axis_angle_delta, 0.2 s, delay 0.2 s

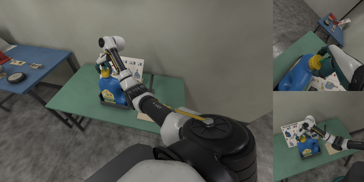R 643 -218 331, 0 -1 -100, 70 71 0, 53, tips 15 11 125, 24 78 125, 6 79 125, -10 40 63, -21 39 57. Base. Head -36 49. Camera 60 -50 804, 52 -39 -76, -59 -81 1

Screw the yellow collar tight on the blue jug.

position: 0.1 0.0 0.0; rotation: 0.01 0.00 -1.00 47.8; gripper: 3.8; thumb: 0.1 1.7 -0.1; index: -0.1 -1.1 -0.1; middle: 0.0 -1.2 -0.2; ring: 0.0 0.0 -0.4; little: 0.0 0.0 -0.3
base: 0.0 0.0 0.0
